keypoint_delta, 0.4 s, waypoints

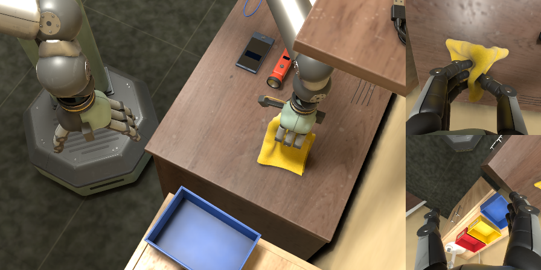R -207 826 381, 0 100 0, 96 0 29, 126, tips 0 -75 145, 23 74 147, 0 74 147, -23 74 147. L 214 1042 489, -1 100 0, 37 1 93, 8, tips 0 11 143, 23 -11 145, 0 -15 146, -23 -11 145. Camera 1927, 0 91 42, 100 0 0

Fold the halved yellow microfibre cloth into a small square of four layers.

R500500500 L513464534497499494503500509t500494497i500502499m500506498r500502499
